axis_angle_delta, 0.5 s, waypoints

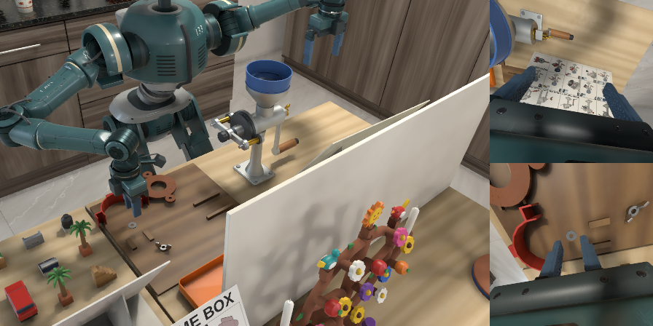R 400 -341 852, 0 4 -100, 100 0 0, 29. L 440 265 1150, 0 0 -100, 0 100 0, 110. Base. Camera 1192 -697 1682, -58 54 -62, 64 77 7

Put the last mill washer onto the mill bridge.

right position: -0.3 -0.6 -2.7; rotation: -0.98 0.13 0.14 2.8
left position: 0.0 0.0 0.0
base: -0.1 0.0 0.0
